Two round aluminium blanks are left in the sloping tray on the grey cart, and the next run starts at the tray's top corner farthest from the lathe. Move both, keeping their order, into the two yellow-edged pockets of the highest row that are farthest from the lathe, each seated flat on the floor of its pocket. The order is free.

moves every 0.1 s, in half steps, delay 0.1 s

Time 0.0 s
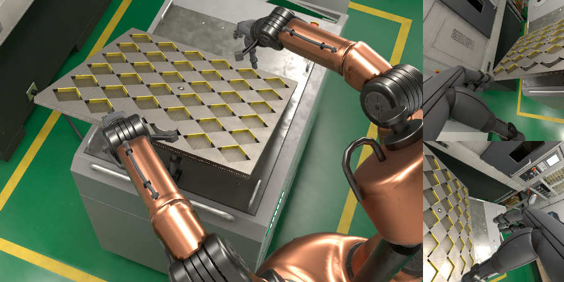C560 R527790481500600500460500592081t513490603i518589604m503589605r489590602e588724404 L462772405500600500540500408081t513510603i518411604m503411605r489410602e506711316

hold
Lm500501500
Li498500500m500516499r500509501
Li496500500m500537488r500536496
Li496500500m501547468r502554473
Li497500500m502536463r502544457
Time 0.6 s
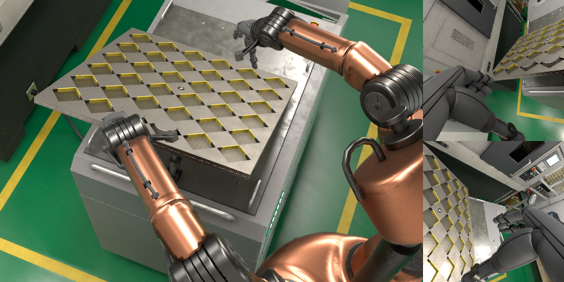C560 R527790481500600500460500592081t513490603i518589604m503589605r489590602e588724404 L462772405500600500540500408073t513510603i515411604m503438599r489434602e506711316

Lm501516473r502521462
Lm501504488r501504480
Lm500501494r501501493
Lm500500496r500500496
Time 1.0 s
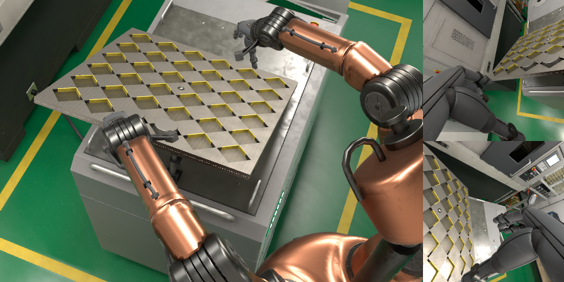C560 R527790481500600500460500592081t513490603i518589604m503589605r489590602e588724404 L462772405500600500540500408061t513510603i513411604m505463566r492467559e506711316

R508500501 L504508507m500500497r500499497
R523500502 L507520520500498500500
R545498507 L514536538500492500500
R566498510 L520550554500484500500
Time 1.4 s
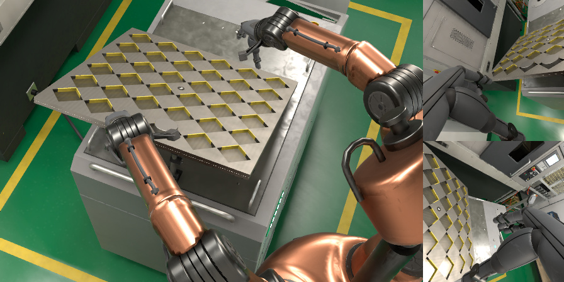C560 R530790481500600500460500592081t513490603i518589604m503589605r489590602e590723403 L462775408500600500542500409061t513511603i513411604m505463563r492466556e505712317

R578500512 L523560567500476500500
R584502513 L522566573501470502500
R583500511 L520568573503468500500
R583498508 L517566570502466499500
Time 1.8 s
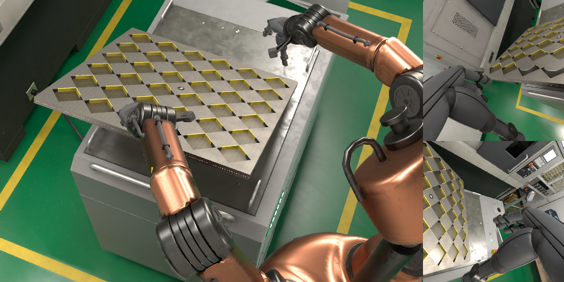C560 R550790484500600500460500592081t513490603i518589604m503589605r489590602e604719402 L468791425500600500560500420061t513511603i513411604m505463563r492466556e499715336

R586498509 L518564568502466499500
R589498509 L521564568503468500500
R586498509 L521566568501468502500
R576498506 L521568568501466502500
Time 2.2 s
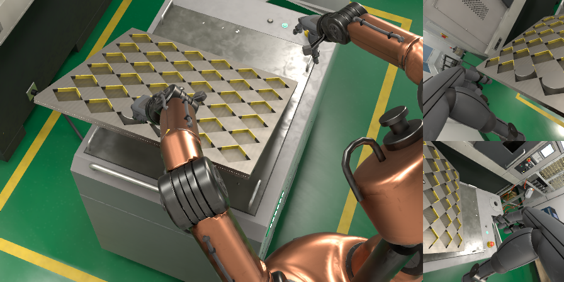C560 R569790486500600500460500592081t513490603i518589604m503589605r489590602e615718401 L472806441501600500578500438061t513511603i513411604m505463563r492466556e500721357

R559498505 L518572568502466499500
R541498505 L513574565502468499500
R524500503 L512576558501472502500
L512576548501478502500
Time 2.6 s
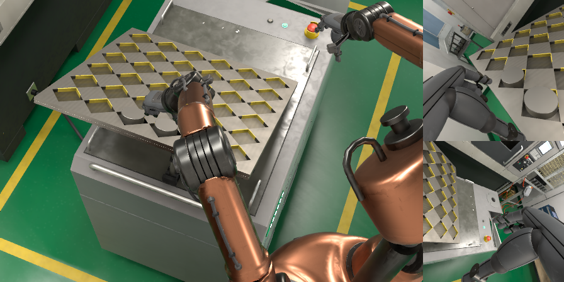C560 R579790487500600500460500592081t513490603i518589604m503589605r489590602e621718400 L476822455501600501591500458061t513511603i513411604m505463563r492466556e504734378

L510564531502488499500
R500498497 L505548512
L500530503501498502500
hold
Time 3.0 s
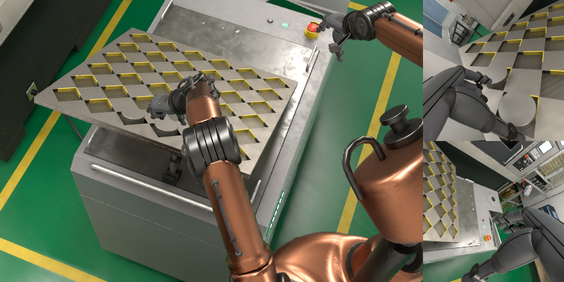C560 R579790487500600500460500592081t513490603i518589604m503589605r489590602e621718399 L477833459501600501593500463061t513511603i513411604m505463563r492466556e506741385

hold
hold
L502502499
L500512497
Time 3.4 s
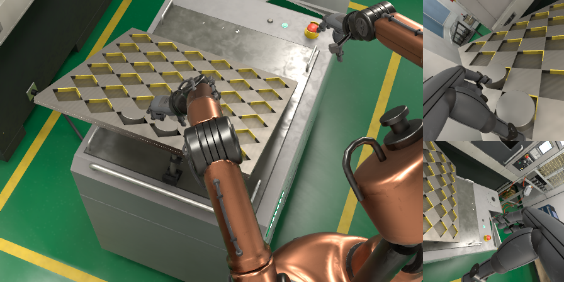C560 R579790487500600500460500592081t513490603i518589604m503589605r489590602e621718399 L477834460500600502593500464061t513511603i513411604m505463563r492466556e507742386

L500524497
L499532498
L499534498
L499528498
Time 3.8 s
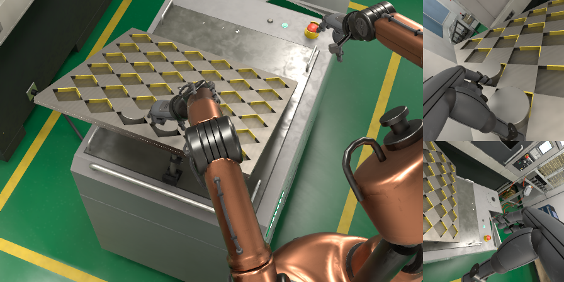C560 R579790487500600500460500592081t513490603i518589604m503589605r489590602e621718399 L477841459500600502593500464061t513511603i513411604m505463563r492466556e507746389

L500520497
hold
L500502497
hold
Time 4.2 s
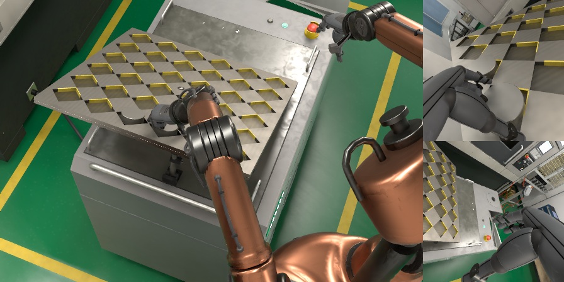C560 R579790487500600500460500592081t513490603i518589604m503589605r489590602e621718399 L477843459500600502593500464061t513511603i513411604m505463563r492466556e507747390

hold
Lt500495501i500505501
Lt500488501i500511501
Lt500487501i500515501
Lt500487500i500513500
Lt500489500i500506500
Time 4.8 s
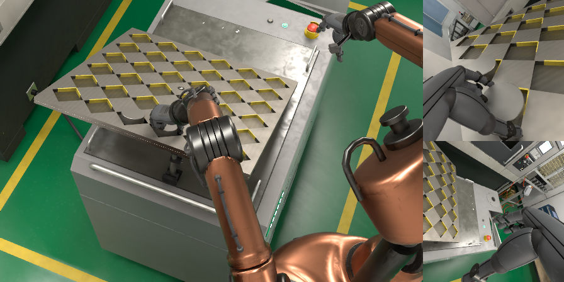C560 R579790487500600500460500592081t513490603i518589604m503589605r489590602e621718399 L477843459500600502593500464045t513500605i513422605m505463563r492466556e507747390

Lt500494501i500507501m500500499r500500499
Lt501484500i501518500m500500497r500500497
Lt501473498i502530497
L500498500t501472497i502530496m500500497
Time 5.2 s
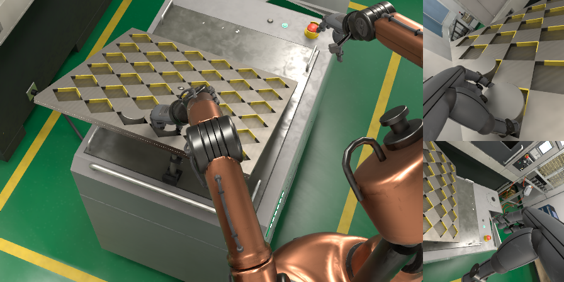C560 R579790487500600500460500592081t513490603i518589604m503589605r489590602e621718399 L477843459500600502593500464039t513496605i513425606m505463560r492466554e507747390

L502488506t501472496i502530495m500500497r500500498
L506478508r500500498
L518468506t502471496m500500497r500500498
L533466498r500500498
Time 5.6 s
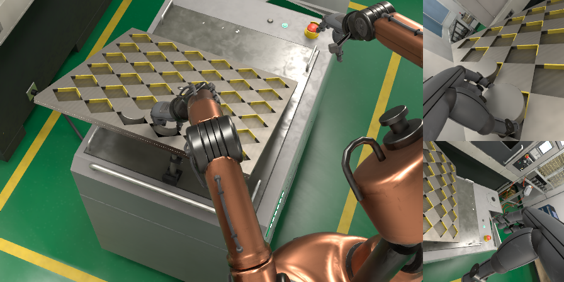C560 R579790487500600500460500592081t513490603i518589604m503589605r489590602e621718399 L478840460500600502593500464039t512496605i512426605m505463557r492466551e508745389

L556476486
L579488475m500500498r500500498
L591496468
L592500464e538476492
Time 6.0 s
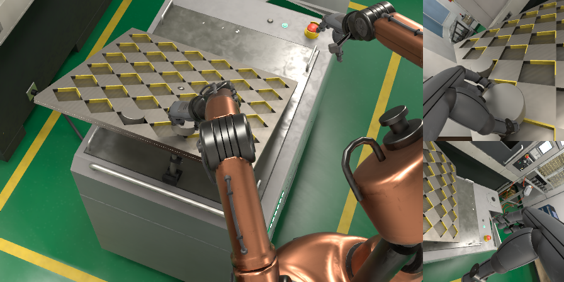C560 R579790487500600500460500592081t513490603i518589604m503589605r489590602e621718399 L494837456500600502593500464039t513496605i512426605m505463555r492466549e516739387

L593500461m500499498r500499498
L591498462
L588500465
L582504467
